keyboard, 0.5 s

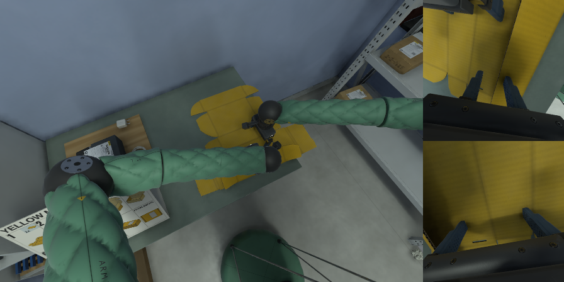R 198 840 384, -1 100 0, -42 0 91, 109. L 134 797 259, -13 94 32, 36 35 -86, 41. Base. Camera 1655, -3 92 39, 100 3 0

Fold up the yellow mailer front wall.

L> d13 r25 s32 i2 j1 x1
